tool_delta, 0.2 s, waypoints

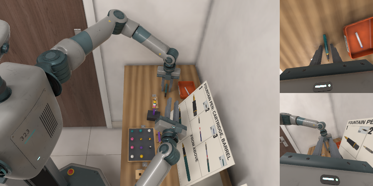R 158 752 632, 17 0 99, 89 42 -15, 25. L 172 965 917, 0 100 0, 99 0 -17, 32. Base. Camera 978, 1 74 68, 100 -1 0

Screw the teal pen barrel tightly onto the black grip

R500499500500500500500 L499501454500500500500 B500500499
